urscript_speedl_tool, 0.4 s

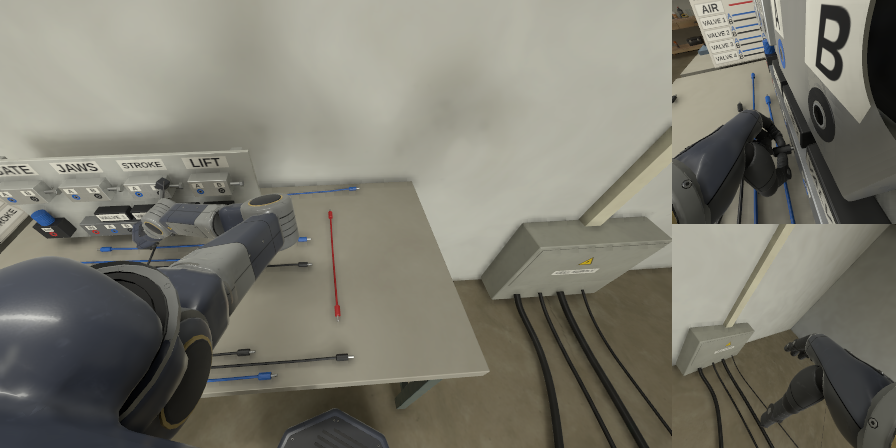R 635 288 154, 30 94 17, 81 -34 47, 96, tips 15 -12 123, 21 106 124, 4 106 125, -13 107 122, -28 104 102. L -522 614 514, -6 88 48, 99 0 14, 1, tips 14 -35 105, 18 -58 108, 6 -46 62, -10 -43 56, -22 -42 51. Base. Head 25 48. Camera 1513, 0 74 67, 100 0 0

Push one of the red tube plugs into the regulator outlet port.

speedl(in_tool([0.002, 0.000, -0.001, 0.00, 0.00, 0.00]), a=5) # right
rq_move(0) # right
set_thumb([0.000, 0.000, 0.000]) # right
set_index([0.000, 0.000, 0.000]) # right
set_middle([0.000, 0.000, 0.000]) # right
set_ring([0.000, 0.000, 0.000]) # right
set_little([0.000, 0.000, 0.000]) # right
speedl(in_tool([0.006, 0.005, 0.000, 0.00, 0.00, 0.00]), a=5) # left
rq_move(255) # left
set_thumb([0.000, 0.000, 0.000]) # left
set_index([0.000, 0.000, 0.000]) # left
set_middle([0.000, 0.000, 0.000]) # left
set_ring([0.000, 0.000, 0.000]) # left
set_little([0.000, 0.000, 0.000]) # left
set_base([0.000, 0.000, 0.000])
set_head([0.00, 0.00])
